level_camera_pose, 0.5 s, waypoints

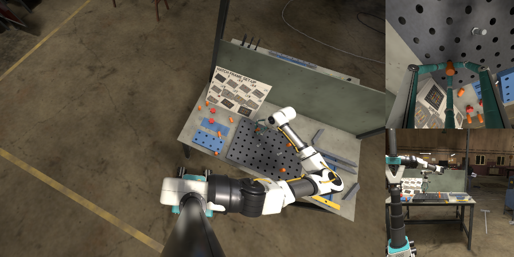R 476 1061 400, -14 99 6, -98 -13 -14, 17, tips 0 -14 198, 13 8 199, -14 8 199. Base. Camera 1971, -1 93 36, 100 1 0
R619765350486599506402487486017t500500500i500500500m500500500 B500500500

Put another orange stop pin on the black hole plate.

R619766350486599507402487486027t500524491i466480482m534480483
